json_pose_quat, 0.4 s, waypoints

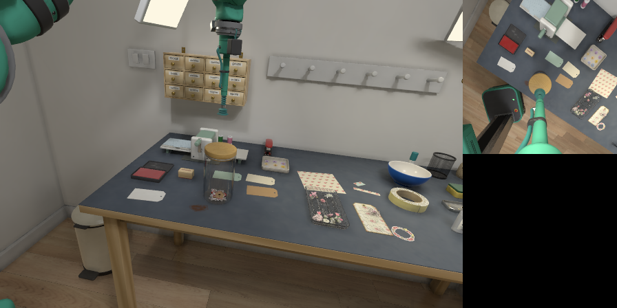R 398 -599 286, 0 0 -100, 0 -100 0, 40. Camera -168 -208 468, 72 -56 -41, -58 -81 8
{"arm": {"position": [0.398, -0.599, 0.286], "rotation": [0.001, -1.000, 0.000, 0.000], "gripper": 0.040}}

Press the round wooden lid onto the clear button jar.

{"done": true}
